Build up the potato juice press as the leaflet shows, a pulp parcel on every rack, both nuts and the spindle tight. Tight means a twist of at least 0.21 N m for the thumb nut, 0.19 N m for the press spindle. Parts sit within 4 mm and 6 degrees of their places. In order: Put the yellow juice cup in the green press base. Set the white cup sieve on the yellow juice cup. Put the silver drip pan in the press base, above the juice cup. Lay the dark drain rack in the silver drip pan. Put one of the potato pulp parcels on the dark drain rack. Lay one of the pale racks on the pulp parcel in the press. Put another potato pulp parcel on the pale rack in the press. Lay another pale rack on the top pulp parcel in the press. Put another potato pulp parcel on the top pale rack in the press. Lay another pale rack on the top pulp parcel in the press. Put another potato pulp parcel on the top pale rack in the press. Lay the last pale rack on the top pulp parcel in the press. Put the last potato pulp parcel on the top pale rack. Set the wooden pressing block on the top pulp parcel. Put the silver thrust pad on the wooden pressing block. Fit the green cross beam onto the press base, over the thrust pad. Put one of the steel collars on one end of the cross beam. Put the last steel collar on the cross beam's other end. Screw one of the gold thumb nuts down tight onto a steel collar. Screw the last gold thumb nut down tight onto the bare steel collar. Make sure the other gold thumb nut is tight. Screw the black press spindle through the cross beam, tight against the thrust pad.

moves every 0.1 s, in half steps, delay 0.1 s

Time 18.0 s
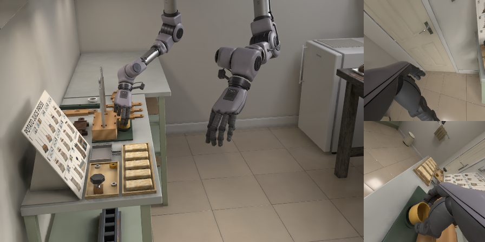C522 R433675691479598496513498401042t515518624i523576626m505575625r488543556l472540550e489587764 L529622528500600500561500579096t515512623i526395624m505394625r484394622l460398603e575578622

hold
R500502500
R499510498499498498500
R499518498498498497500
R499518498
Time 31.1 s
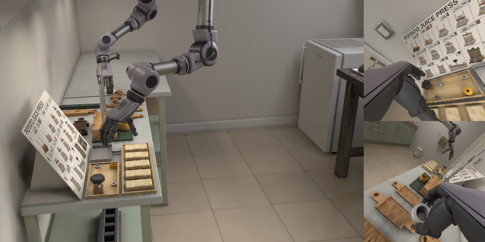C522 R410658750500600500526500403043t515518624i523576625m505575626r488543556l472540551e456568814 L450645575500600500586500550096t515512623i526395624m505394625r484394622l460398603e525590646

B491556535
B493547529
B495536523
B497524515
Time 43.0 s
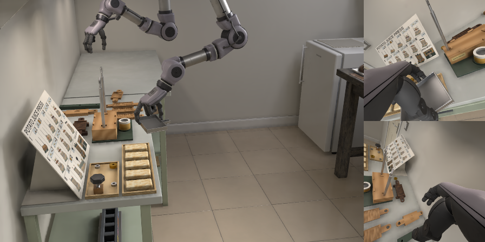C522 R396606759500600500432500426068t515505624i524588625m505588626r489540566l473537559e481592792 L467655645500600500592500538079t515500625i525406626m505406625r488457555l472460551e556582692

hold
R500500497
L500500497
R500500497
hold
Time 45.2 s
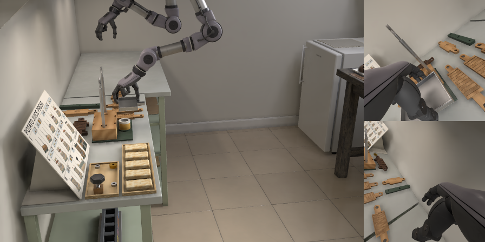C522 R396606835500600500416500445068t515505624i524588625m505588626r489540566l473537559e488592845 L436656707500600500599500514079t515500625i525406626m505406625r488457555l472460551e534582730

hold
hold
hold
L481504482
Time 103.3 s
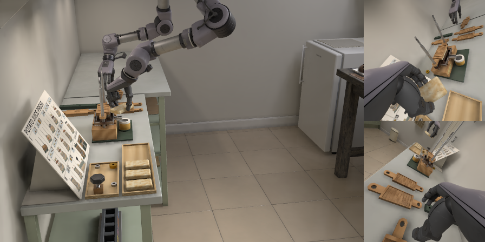C522 R402665791500600500490500401066t515506624i524587625m505587625r489540566l473538559e476587813 L441637632500600500586500449042t515483624i523426625m505425625r488458556l472461551e534554616

R499502488502486499500
hold
hold
R498500501500500500500
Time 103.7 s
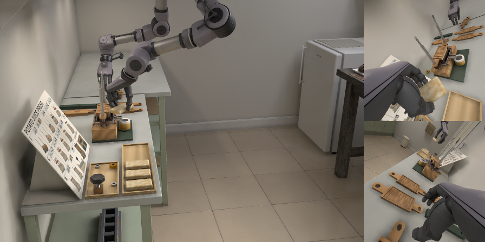C522 R402665789500600500501500400066t515506624i524587625m505587625r489540566l473538559e472588809 L441637632500600500586500449042t515483624i523426625m505425625r488458556l472461551e534554616

hold
R500500500
B496493493
B490481481
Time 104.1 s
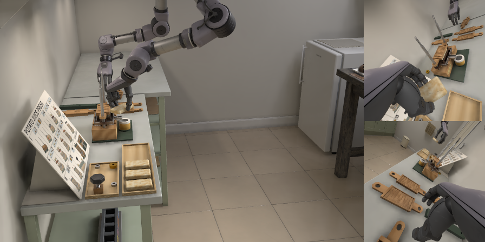C522 R401665789500600500501500400066t515506624i524587625m505587625r489540566l473538559e472588809 L441637632500600500586500449042t515483624i523426625m505425625r488458556l472461551e534554616

B482467468
B477457458
B473450451
B471447448
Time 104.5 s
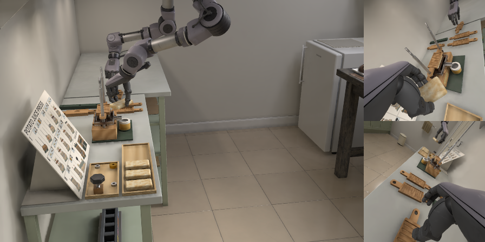C522 R411665808500600500493500400066t515506624i524587625m505587625r489540566l473538559e483588823 L438637649500600500582500442042t515483624i523426625m505425625r488458556l472461551e529554625

B472449450
B475454455
B480464464
L498498497 B487477477
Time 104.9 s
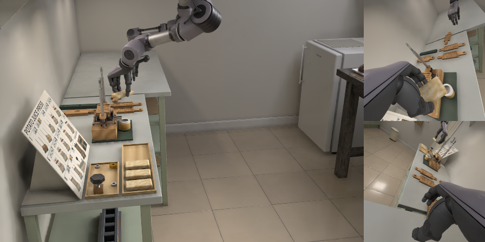C522 R433665842500600500479500402066t515506624i524587625m505587625r489540566l473538559e506588846 L436637681501600500572500431042t515483624i523426625m505425625r488458556l472461551e523554644

B495490490
hold
L498498497501500502500
hold
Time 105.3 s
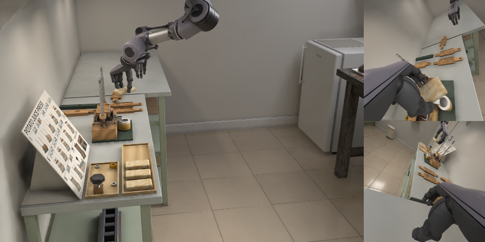C522 R440665851500600500475500403066t515506624i524587625m505587625r489540566l473538559e513588852 L436637690500600500569500428042t515483624i523426625m505425625r488458556l472461551e521554649

hold
hold
hold
hold
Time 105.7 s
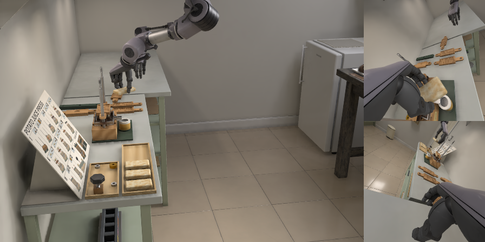C522 R440665851500600500475500403066t515506624i524587625m505587625r489540566l473538559e513588852 L436637690500600500570500428042t515483624i523426625m505425625r488458556l472461551e521554649

L490504500500490500500
L482510499500480500500
L473514500500470500500
L469516498500466500500
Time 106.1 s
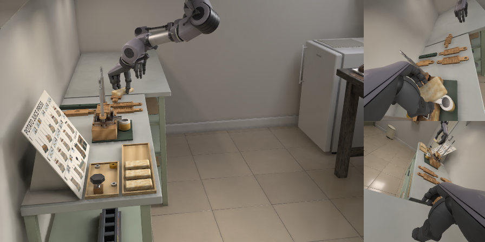C522 R440665851500600500475500403066t515506624i524587625m505587625r489540566l473538559e513588852 L433638690500600500576500435042t515483624i523426625m505425625r488458556l472461551e522557652

L464518499500462500500
L464518499500462500500
L464518499498462501500
L465518496498462501500
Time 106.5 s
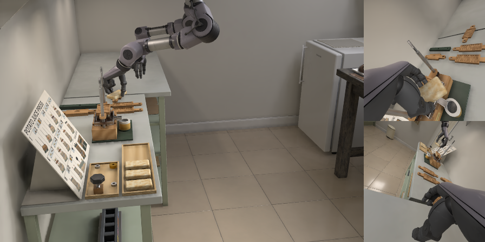C522 R440665851500600500475500403066t515506624i524587625m505587625r489540566l473538559e513588852 L426642689500600501591500458042t515483624i523426625m505425625r488458556l472461551e524569664

L466518498498462501500
L464518499498460501500
L464518499497460500500
L463518498499462498500
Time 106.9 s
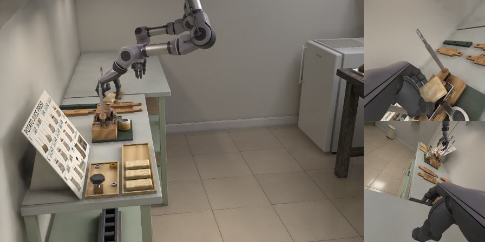C522 R440666851500600500475500403066t515506624i524587625m505587625r489540566l473538559e513588852 L419646689500600501599500484042t515483624i523426625m505425625r488458556l472461551e522578677

L466516498500464500500
L469514498498468501500
L478512501498476501500
L487506500498486501500
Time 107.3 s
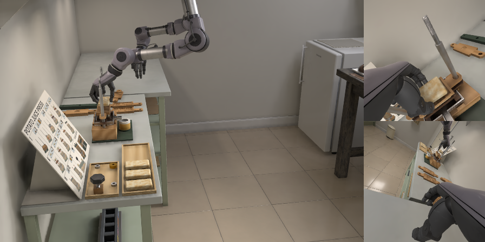C522 R440665851500600500475500403066t515506624i524587625m505587625r489540566l473538559e513588852 L412649689500600501600500509042t515483624i523426625m505425625r488458556l472461551e517585688

L494502499
hold
hold
L500500500500498500500
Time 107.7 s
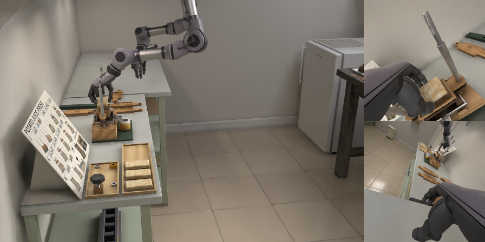C522 R440666851500600500475500403066t515506624i524587625m505587625r489540566l473538559e513588852 L411649689500600500599500513042t515483624i523426625m505425625r488458556l472461551e515586691

hold
L500500500500500500500
L499502498
L499516498
L499530498500498500500
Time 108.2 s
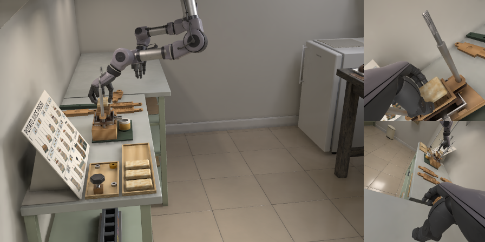C522 R440665851500600500475500403066t515506624i524587625m505587625r489540566l473538559e513588852 L411650688500600500599500514042t515483624i523426625m505425625r488458556l472461551e515586691

L500530500
L500520500
L502510499
hold
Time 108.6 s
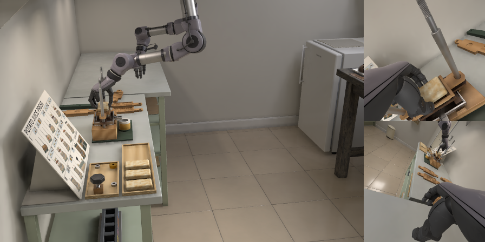C522 R440665851500600500475500403066t515506624i524587625m505587625r489540566l473538559e513588852 L411655688500600500599500514042t515483624i523426625m505425625r488458556l472461551e514587693

hold
Lt500488498i500506499m500505499
Lt500501500i500501500m500501500
Li500499500m500499500
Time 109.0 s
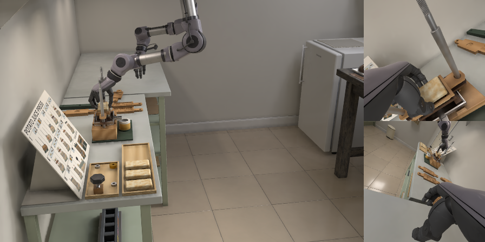C522 R440666851500600500475500403066t515506624i524587625m505587625r489540566l473538559e513588852 L411655688500600500599500514043t515484624i523425625m505425625r488458556l472461551e514587693

hold
Lt500499500i500498500m500498500
Lt501500500
Lt500504500i500495500m500494500
Lt500504500m500493501r500501505l500501504
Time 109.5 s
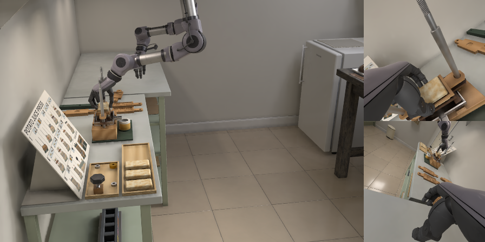C522 R440666851500600500475500403066t515506624i524587625m505587625r489540566l473538559e513588852 L411655688500600500599500514047t515486624i523423625m505424625r488458556l472461551e514587693

Lt500502500m500493501
L498500501m500499500r500501506l500501505
L501486502t500501500i500497500m500498500r500501505l500501505
L502462503m500499500
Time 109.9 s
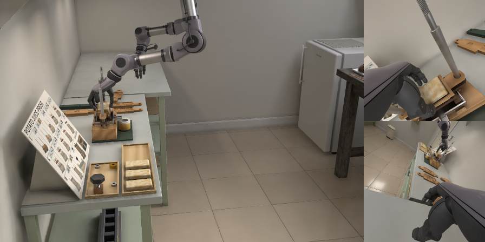C522 R440665851500600500475500403066t515506624i524587625m505587625r489540566l473538559e513588852 L411655688500600500599500514055t515489624i524419625m505417625r489459563l473462556e514587693

L518454514r500500502
L544464535r500500501l500500501
L563478550
L567484552
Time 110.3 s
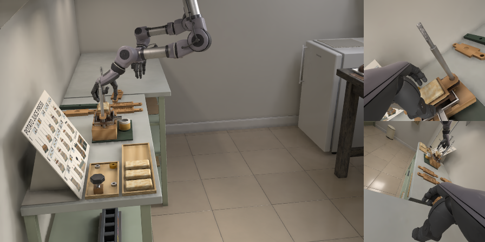C522 R440666851500600500475500403066t515506624i524587625m505587625r489540566l473538559e513588852 L417647693500600500599500515058t515490624i524417625m505416625r489460566l473463559e520586694

L556488545
L545490536
L527494522
L510498507
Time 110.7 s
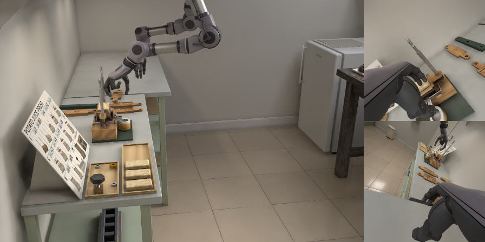C522 R440665851500600500475500403066t515506624i524587625m505587625r489540566l473538559e513588852 L428645702500600500599500515058t515490624i524417625m505416625r489460566l473463559e531584705

hold
hold
hold
B500504503
B499512511
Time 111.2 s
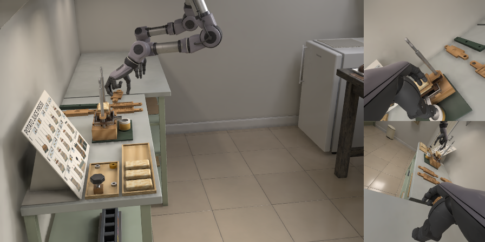C522 R440665851500600500475500403066t515506624i524587625m505587625r489540566l473538559e513588852 L429645702500600500599500514058t515490624i524417625m505416625r489460566l473463559e533583706

B498525522
B496539534
B495550544
B494558552
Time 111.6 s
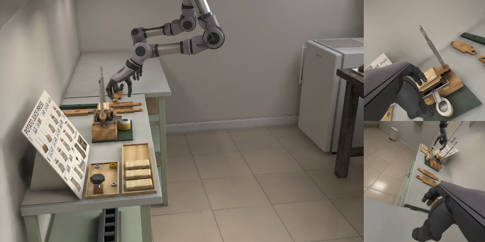C522 R435665838500600500480500402066t515506624i524587625m505587625r489540566l473538559e508588842 L432645689500600500598500520058t515490624i524417625m505416625r489460566l473463559e536583698

B493562556
B492565558
B492563557
B493561555
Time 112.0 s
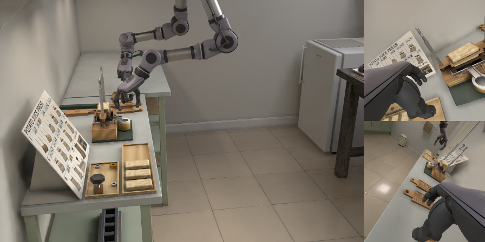C522 R425666798500600500496500400066t515506624i524587625m505587625r489540566l473538559e497588815 L446645650500600500594500535058t515490624i524417625m505416625r489460566l473463559e547583677

B494554549
B496543539
B497531528
B498518517
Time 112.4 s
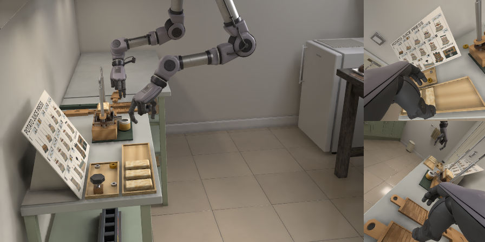C522 R423666762500600500511500401066t515506624i524587625m505587625r489540566l473538559e491588789 L465645619500600500588500548058t515490624i524417625m505416625r489460566l473463559e561583659

hold
hold
hold
hold
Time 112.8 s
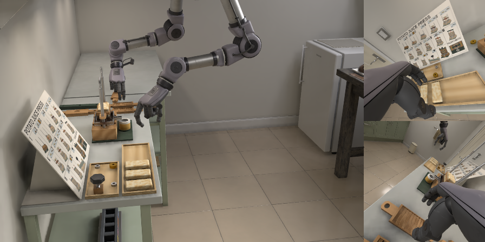C522 R423665756500600500514500401066t515506624i524587625m505587625r489540566l473538559e490588784 L469645614500600500586500551058t515490624i524417625m505416625r489460566l473463559e564583656

hold
hold
R500522497
R502546496
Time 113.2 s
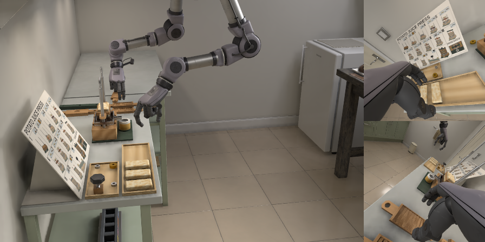C522 R423665756500600500513500401066t515506624i524587625m505587625r489540566l473538559e490588784 L469645614500600500586500551058t515490624i524417625m505416625r489460566l473463559e564583656

R501560494
R499558496
R500550497
R502542499
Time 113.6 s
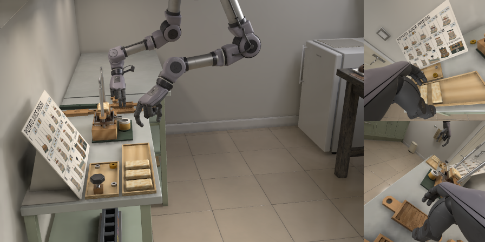C522 R423677755500600500513500401066t515506624i524587625m505587625r489540566l473538559e486589779 L469645613500600500586500551058t515490624i524417625m505416625r489460566l473463559e564583656

R500534500
R500524500t500503500i500498500m500498500
R500516500t500506500i500495500m500495500
R500508500t500509500i499492500m500492500
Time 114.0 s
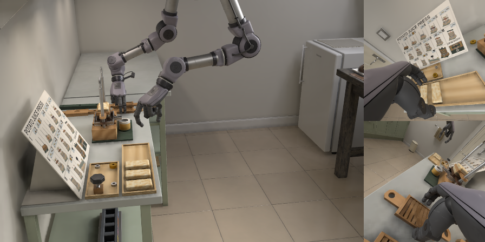C522 R423684754500600500513500401065t515507624i524586625m505587625r489540566l473538559e481589776 L469645613500600500586500551058t515490624i524417625m505416625r489460566l473463559e564583656

Rt500505500i499490500m500490500
Rt500498500i500500499m500495500
Rt501507500i500498500m500498500
Rt502522497i500494499m500495498r500501498l500500498
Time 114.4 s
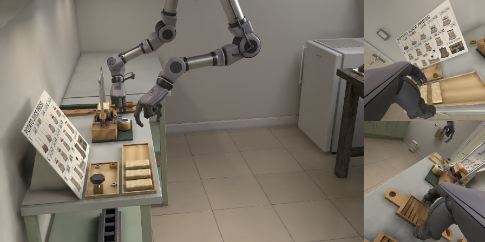C522 R423685754500600500513500401056t515509624i523580625m505580626r489540566l473538559e480589775 L469645613500600500586500551058t515490624i524417625m505416625r489460566l473463559e564583656

Rt502533494i499486499m500489497r500500497
Rt502532493i499484498m500486496r500500497l500500497
R500502500t503532493i499482497m500483496r500500497
R501502502r500500497l500500498
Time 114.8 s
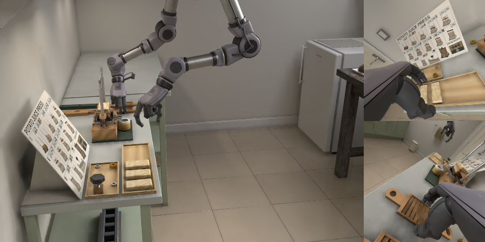C522 R423685754500600500513500401052t514514624i524581625m505581625r489540563l473538557e480589775 L469645613500600500586500551058t515490624i524417625m505416625r489460566l473463559e564583656

Rr500500497l500500498
Rt503533492r500501497l500500498
hold
Rr500501498l500501498
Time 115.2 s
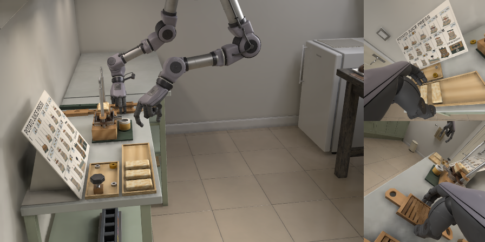C522 R423685754500600500513500401052t514513624i524580625m505580625r488541559l473538554e480589775 L469645613500600500586500551058t515490624i524417625m505416625r489460566l473463559e564583656

R500484500 L500502500500506500500
R500452500t504533492r500501498l500501498 L500506500500514500500
R495424504500508500500 L500510500500524500500
R488414511500520500500 L500514503500532500500
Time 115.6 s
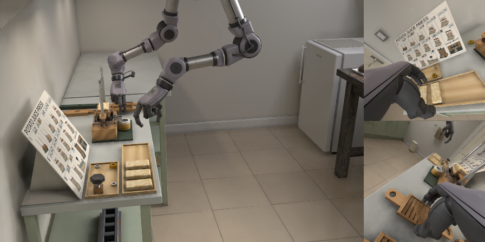C522 R423681754500600500513500401052t514513624i523580625m505580625r488542557l473539552e484589777 L469645613500600500588500547058t515490624i524417625m505416625r489460566l473463559e564583655

R479420516500530500500t504532492m500484496r500501500l500501499 L498514504500538500500
R475436516500536500500 L498516501500540500500
R474452515499538498500 L497514500500540500500
R474458515497538500500 L498514501500538500500
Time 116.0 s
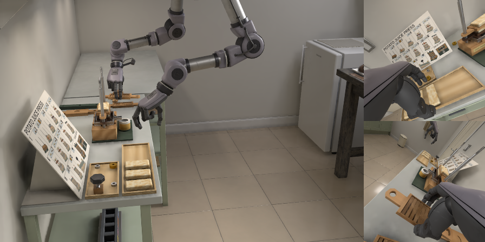C522 R419665757500600501494501400052t515513624i524580625m505580625r488543556l472540551e492588787 L468648614500600500597500523058t515490624i524417625m505416625r489460566l473463559e566582647

R475458516500538500500 L500516503500538500500
R476458518500538500500 L500516503501540502500
R475458516500538500500 L497514500501540502500
R475456516498538501500t503531493m500485496l500501500 L497516500500540500500
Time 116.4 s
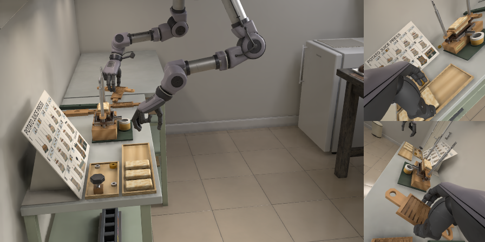C522 R414656760501600500467500406052t515513624i524580625m505580625r488543556l472540551e496585793 L468652614500600500600500494058t515490624i524417625m505416625r489460566l473463559e565582638

R475456516500538503500 L498516501500540500500
R475458516500540500500 L500516503502540499500
R475458516500538500500 L498514501502538499500
R474458515500538500500 L497514502500538500500
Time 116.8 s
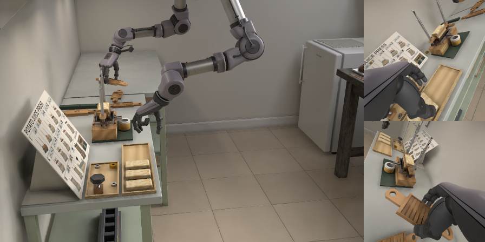C522 R409647764500600500442500418052t515513624i524580625m505580625r488543556l472541551e499583798 L468655615500600500594500466058t515490624i524417625m505416625r489460566l473463559e562581630

R475458516501538502500 L497516502500540500500
R475458516501538502500 L498516501500540500500
R475458516500538500500 L497514500500540500500
R475458516500538500500 L498516501502540499500
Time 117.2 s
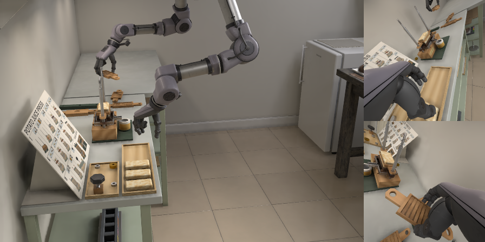C522 R403638767500600500422500437052t515513624i524580625m505580625r488543556l472541551e500582800 L467658615500600500581500441058t515490624i524417625m505416625r489460566l473463559e556582625

R475458516500538500500 L498516504502538499500
R474456515500540500500 L497516502500538500500
R475458516500538500500 L500516503500538500500
R475458516501538502500 L498516501500540500500
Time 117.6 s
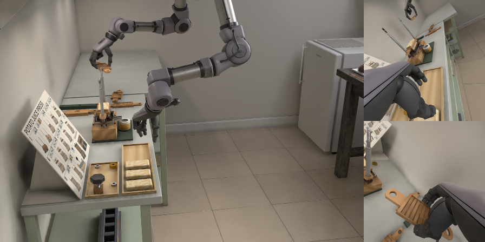C522 R398629771500600499408500461052t515513624i524580625m505580625r488543556l472541551e499582800 L467662616500600500561500421058t515490624i524417625m505416625r489460566l473463559e548584624

R473458518503538500500 L498516501500540500500
R474458515500538500500 L497516502500540500500
R476458515500538500500 L497514502499536498500
R475458516502538499500 L498512501499532498500
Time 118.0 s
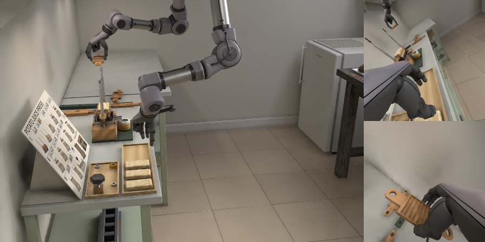C522 R393620774500600500401500488052t515513624i524580625m505580625r488543556l472541551e495584797 L467665616499600500535500406058t515490624i524417625m505416625r489460566l473463559e539586624

R474458515502538499500 L498510501502526499500
R475462514500536500500 L498508501502518499500
R481466512500530500500 L500504500499510498500
R487476510502520499500
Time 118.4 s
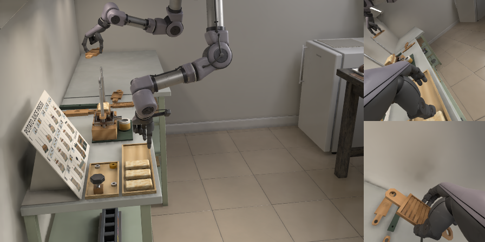C522 R387612777500600499401500515052t515513624i524580625m505580625r488543556l472541551e488585792 L466667616500600501517501401058t515490624i524417625m505416625r489460566l473463559e532588625

R492486506502512499500 L500500500
L500500500500500500500
hold
hold
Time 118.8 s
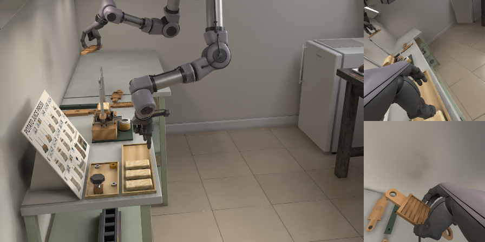C522 R385608779500600500403500526052t515513624i524580625m505580625r488543556l472541551e485586790 L467667616500600500515500401058t515490624i524417625m505416625r489460566l473463559e531588626

hold
B498502503
B494511513
B488524528
B481537543
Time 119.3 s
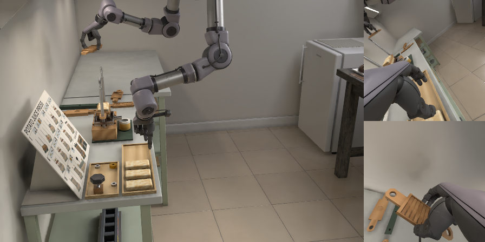C522 R385608776500600500403500524052t515513624i524580625m505580625r488543556l472541551e485586788 L469668615500600500516500401058t515490624i524417625m505416625r489460566l473463559e534588625

B475546553
B470552561
B468555566
B468555565
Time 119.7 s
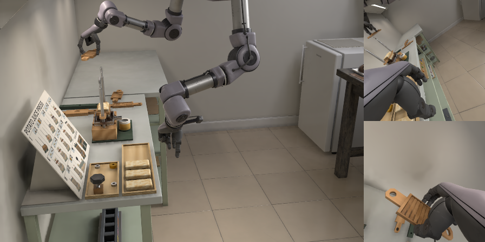C522 R392608741500600500401500510052t515513624i524580625m505580625r488543556l472541551e488586767 L497667594500600500530500405058t515490624i524417625m505416625r489460566l473463559e560588613

B471552562
B476544552
B481534541
B487523527
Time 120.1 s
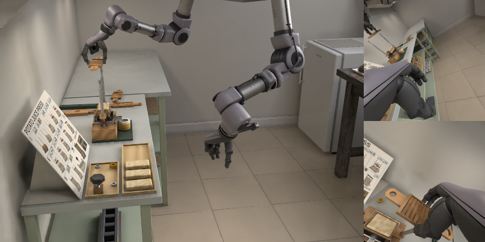C522 R407609700501600500400501492052t515513624i524580625m505580625r488543556l472541551e496586743 L537667573500600500547500412058t515490624i524417625m505416625r489460566l473463559e595588604

B494510512
hold
hold
hold
